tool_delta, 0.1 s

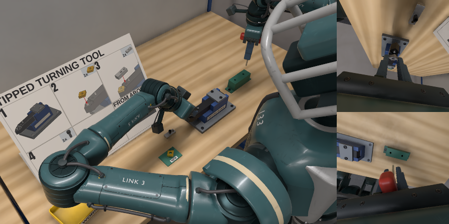R 271 626 835, 0 100 0, 33 0 94, 17. L 71 690 638, 48 77 43, -67 0 74, 22. Base. Camera 785, 0 74 67, 100 -1 0

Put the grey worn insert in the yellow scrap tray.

R500500500500500500483 L516500483499500500478
